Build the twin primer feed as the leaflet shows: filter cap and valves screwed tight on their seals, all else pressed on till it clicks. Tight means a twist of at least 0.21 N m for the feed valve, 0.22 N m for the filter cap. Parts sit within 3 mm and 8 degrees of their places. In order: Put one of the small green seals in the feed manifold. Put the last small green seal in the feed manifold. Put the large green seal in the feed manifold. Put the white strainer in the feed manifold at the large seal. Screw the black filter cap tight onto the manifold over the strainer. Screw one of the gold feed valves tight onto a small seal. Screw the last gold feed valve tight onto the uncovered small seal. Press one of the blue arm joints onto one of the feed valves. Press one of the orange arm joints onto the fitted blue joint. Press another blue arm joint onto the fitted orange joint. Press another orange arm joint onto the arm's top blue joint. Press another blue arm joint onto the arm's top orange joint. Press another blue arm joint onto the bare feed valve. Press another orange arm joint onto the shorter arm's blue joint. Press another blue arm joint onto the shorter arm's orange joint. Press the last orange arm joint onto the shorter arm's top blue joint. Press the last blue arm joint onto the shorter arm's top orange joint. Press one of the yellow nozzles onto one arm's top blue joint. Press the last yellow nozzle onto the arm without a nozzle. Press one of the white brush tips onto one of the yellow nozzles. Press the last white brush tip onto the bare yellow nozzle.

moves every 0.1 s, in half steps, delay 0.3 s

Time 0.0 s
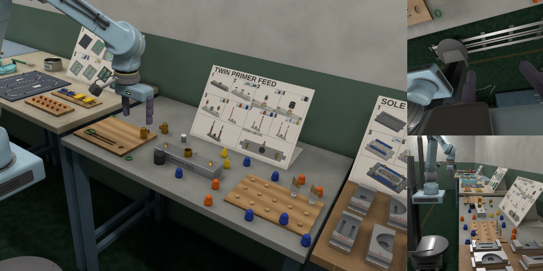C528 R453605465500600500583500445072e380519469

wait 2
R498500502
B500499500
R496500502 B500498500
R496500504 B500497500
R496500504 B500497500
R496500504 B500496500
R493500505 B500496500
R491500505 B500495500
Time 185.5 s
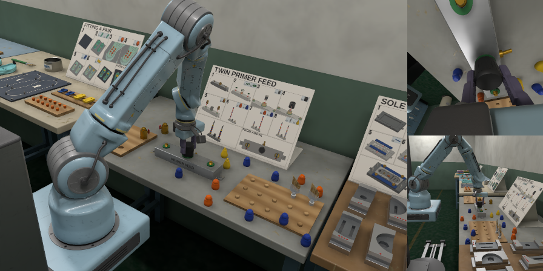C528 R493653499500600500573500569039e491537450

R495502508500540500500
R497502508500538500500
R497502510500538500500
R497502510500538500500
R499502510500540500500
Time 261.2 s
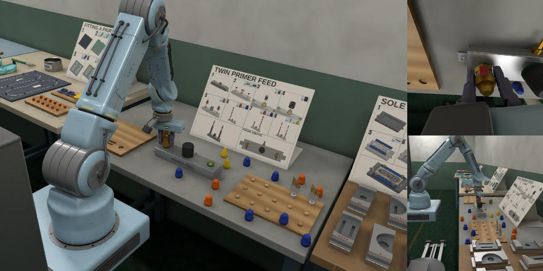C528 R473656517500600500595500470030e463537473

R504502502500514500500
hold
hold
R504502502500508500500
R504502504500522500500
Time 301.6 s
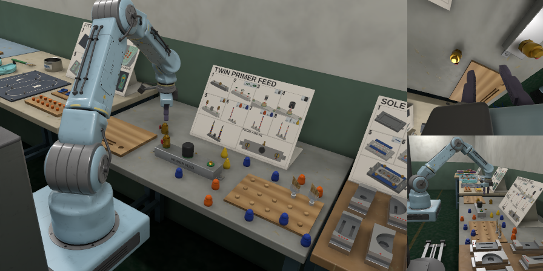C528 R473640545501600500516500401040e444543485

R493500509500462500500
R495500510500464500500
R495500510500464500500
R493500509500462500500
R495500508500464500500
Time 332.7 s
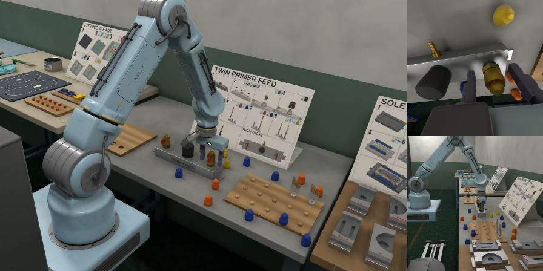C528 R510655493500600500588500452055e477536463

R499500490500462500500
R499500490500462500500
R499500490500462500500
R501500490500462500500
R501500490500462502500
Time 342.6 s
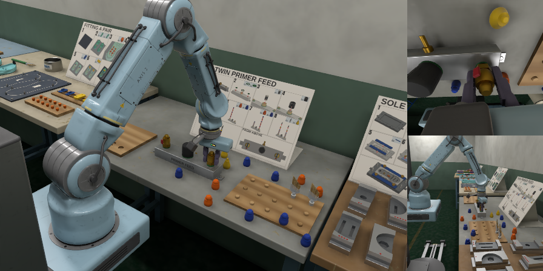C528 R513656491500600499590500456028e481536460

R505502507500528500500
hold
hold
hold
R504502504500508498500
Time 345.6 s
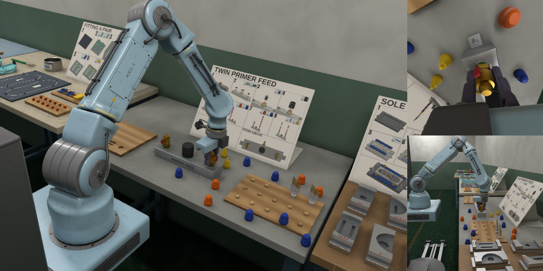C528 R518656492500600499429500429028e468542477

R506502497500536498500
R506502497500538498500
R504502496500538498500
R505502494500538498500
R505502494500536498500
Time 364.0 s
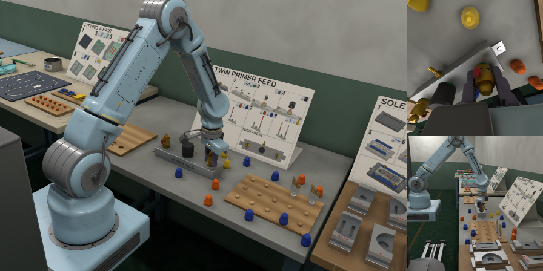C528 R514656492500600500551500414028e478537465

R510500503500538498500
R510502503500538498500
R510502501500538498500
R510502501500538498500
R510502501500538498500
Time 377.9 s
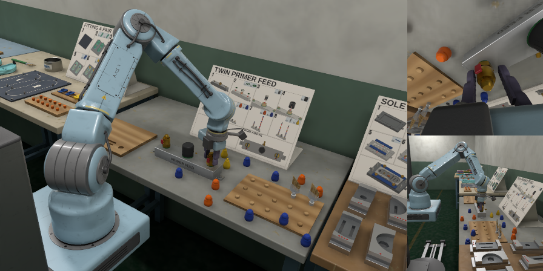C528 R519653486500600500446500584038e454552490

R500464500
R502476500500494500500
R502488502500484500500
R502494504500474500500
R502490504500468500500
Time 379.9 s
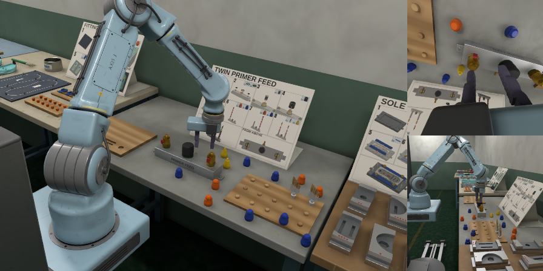C528 R514640488501600500400501505038e454535474

R488500501500464500500
R488500501498466500500
R488500503498464500500
R488500503500464500500
R486500501500464500500
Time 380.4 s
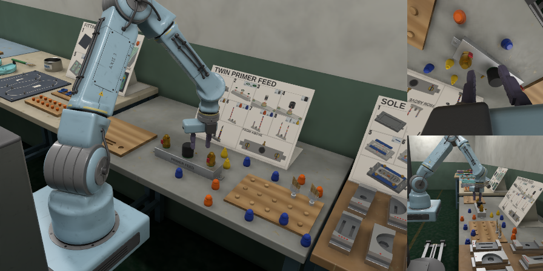C528 R510640488501600500404501471038e454532470

R486500501500464500500
R486500503500464500500
R486500503500464502500
R486500501500464500500
R486500499500464500500
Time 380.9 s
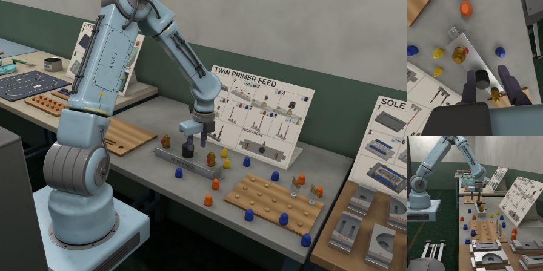C528 R507640489501600500420501440038e455530467

R484500501500464500500
R486500501500464500500
R486500499500464500500
R484500499500464500500
R484500501500464500500
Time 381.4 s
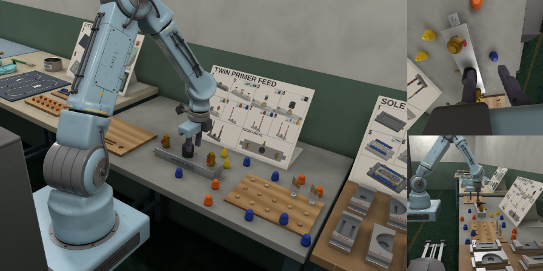C528 R502640489501600500448501415038e456527463

R484500499500464500500
R484500497500466500500
R482500496500464500500
R484502499500464500500
R484502499498464500500
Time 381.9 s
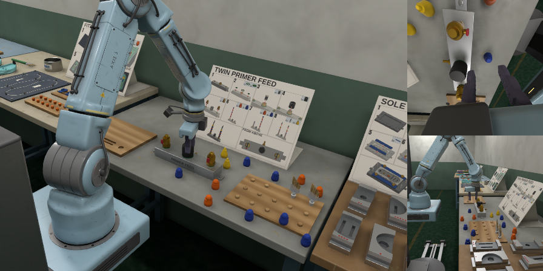C528 R498640489500600501479501402038e456525459

R484502497498464500500
R484502497500464500500
R484502497500464500500
R484504499500464500500
R486506497500464500500
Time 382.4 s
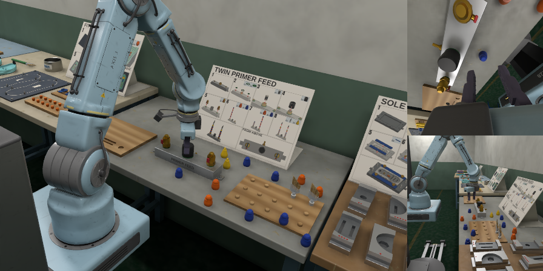C528 R494641488500600500514500401038e456524457

R486508497500464500500
R486508497500464500500
R488508495500464500500
R490508495500464500500
R490508495500464500500
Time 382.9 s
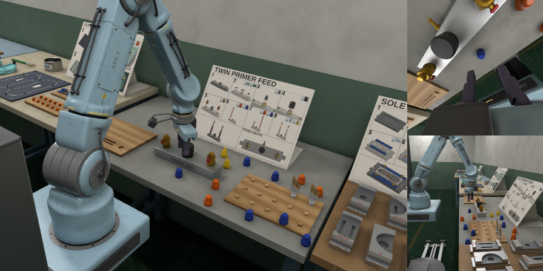C528 R490642487500600500544500410038e457523455

R492510495500464500500
R492512495500464500500
R494512495500466500500
R496510498500478500500
R498510498
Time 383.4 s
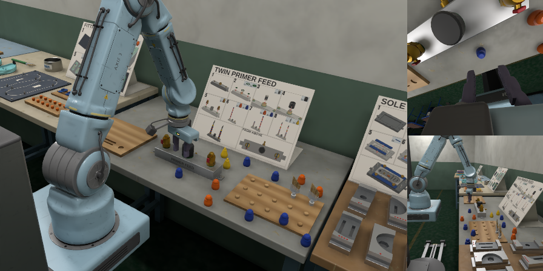C528 R487644486500600500572500430038e460523454

R498512500500498500500
R500512500
R500512500
R500512500
R500512500
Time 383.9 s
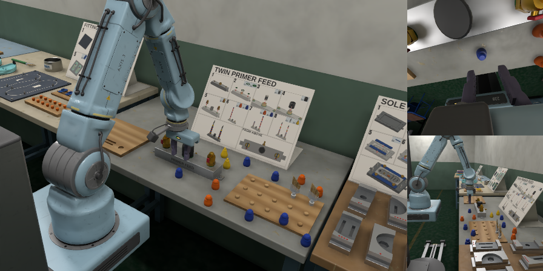C528 R486648485500600500583500444038e463525455

R500512500
R500512500
R500512500
R500512500
R500510500
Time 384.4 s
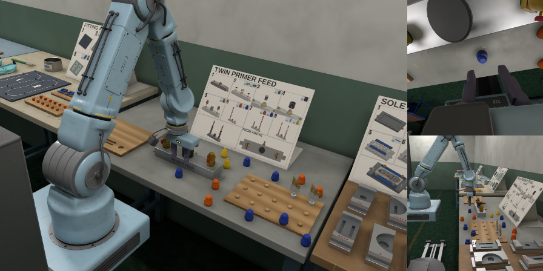C528 R486651485500600500583500444038e464526457

R500508500
R500506500
hold
hold
hold
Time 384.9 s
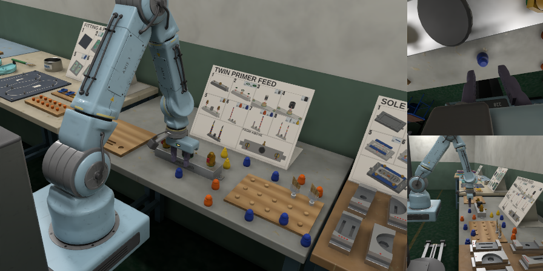C528 R486654485500600500583500444038e465528459

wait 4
R502504498
R502510498
R500514498500498500500
R500518500
R500520500
R502522500
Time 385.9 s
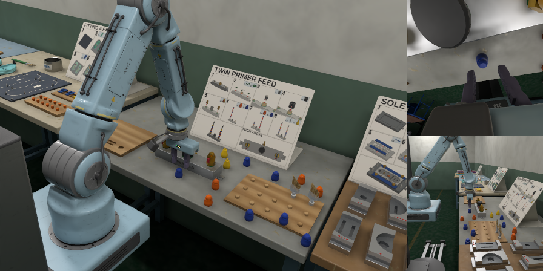C528 R487655485500600500583500444038e466529460

R500524500
R500524500
R500522500
R500520500
R500516500
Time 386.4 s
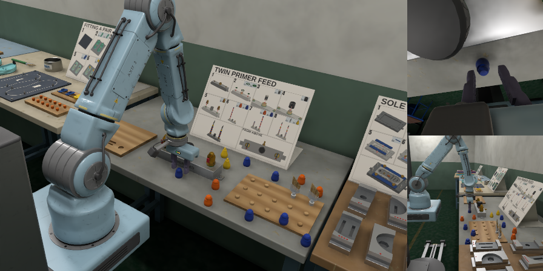C528 R487661485500600500583500444038e470533464

R500510500
R500504500
R500502500
hold
hold
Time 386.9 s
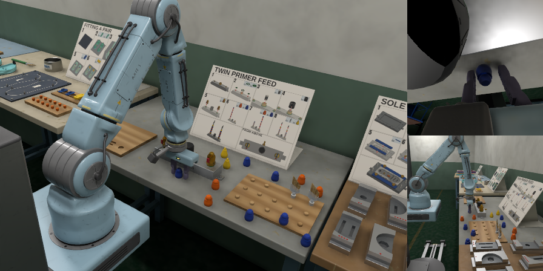C528 R487666485500600500583500444038e472536467

R500500500500500500491
hold
hold
hold
R500500500500500500485
hold
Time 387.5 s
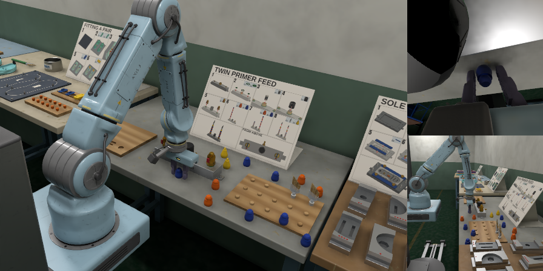C528 R487666485500600501583500444029e473536467

hold
hold
hold
hold
hold
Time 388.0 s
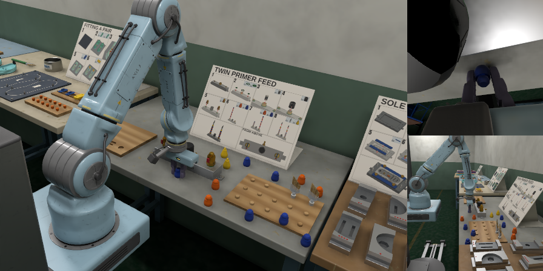C528 R487666485500600500583500444024e473536467

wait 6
R500488500
R500474500
R500460498
R502450498
R502440500
R502434500
R502432500
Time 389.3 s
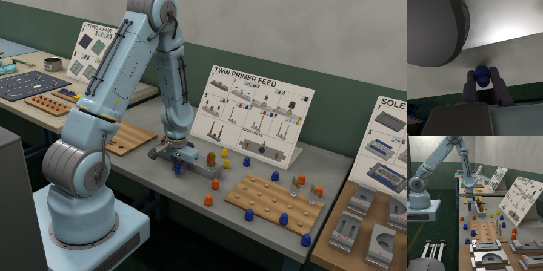C528 R487660485500600501583500444024e468531462

R499434506
R492446523
R484460541
R479478554
R476490562
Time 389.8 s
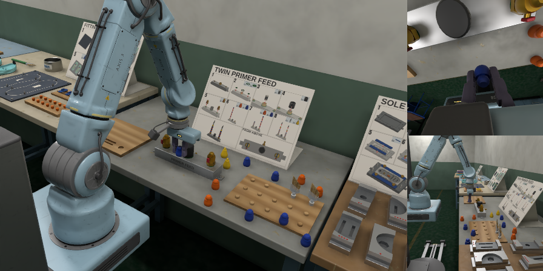C528 R487642486500600501583500444024e459522451

R476496566
R476498562
R476498562
R476498562
R477500556
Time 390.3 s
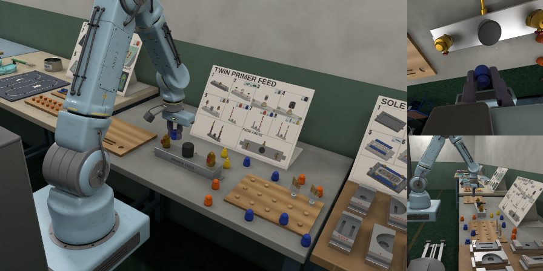C528 R482637500500600500583500444024e455523455

R480506548
R487514533
R495518516
R500512504
R500504500
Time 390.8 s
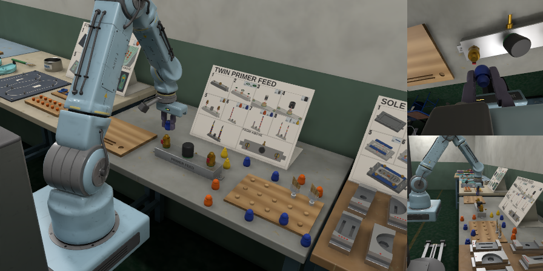C528 R475637515500600500583500444024e452527464

hold
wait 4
R500502500
R498506502
R498510502
R498510502
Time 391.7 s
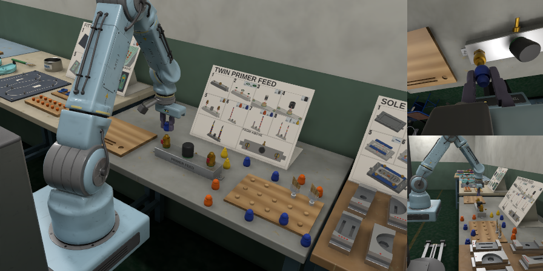C528 R474640517500600501583500444024e452529466

R500508500
R500508500
R500508500
R500510500
R500510500
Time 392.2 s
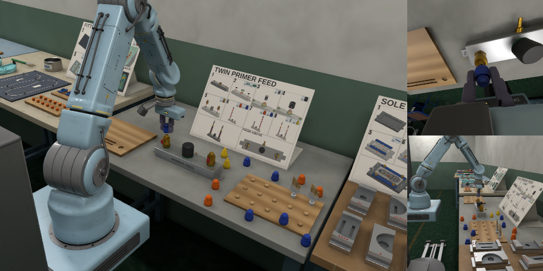C528 R474642518500600500583500444024e453530468

R500510500
R500508500
R500506500
R500504500
R500504500
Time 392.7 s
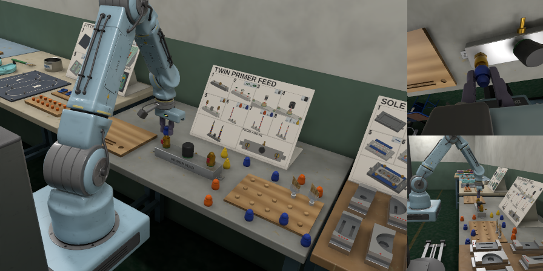C528 R474644518500600500583500444024e453531469

R500504500
R500504500
R500506502
R500500500
hold
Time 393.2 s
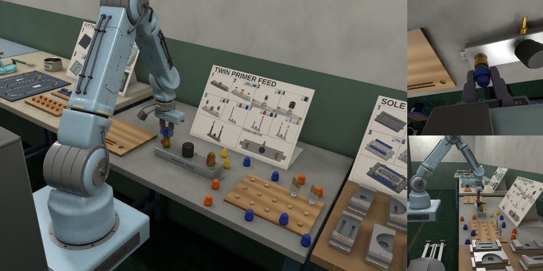C528 R474646517500600500583500444024e453531470

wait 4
R500500502
hold
R500502502
R500504502
R500506502
hold
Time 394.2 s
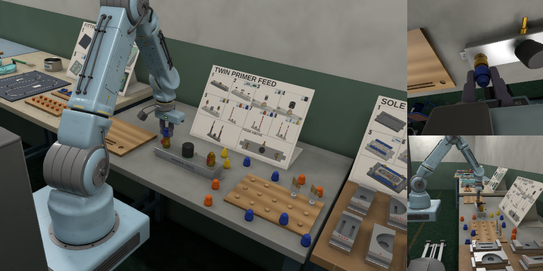C528 R474646517500600500583500444024e453532470

R500508502
hold
R500510502
hold
R500510502
R500512502
R500514502
R500514500
R500516502
hold
R500516502
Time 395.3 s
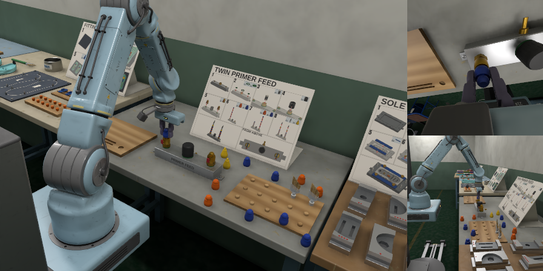C528 R474647517501600500583500444024e453532471

R500514502
R500514502
R500516502
hold
R500500502
